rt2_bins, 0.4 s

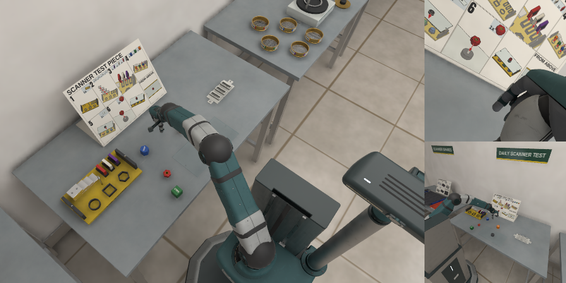R -161 -657 85, 0 0 -100, -34 -94 0, 35, tips 15 12 124, 15 81 125, 6 43 74. Base. Camera 384 20 1301, -44 -30 -85, -63 78 5

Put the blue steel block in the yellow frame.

0 127 129 128 128 128 128 161 128 128 128 128 128 128 128 128 128 203 126 115
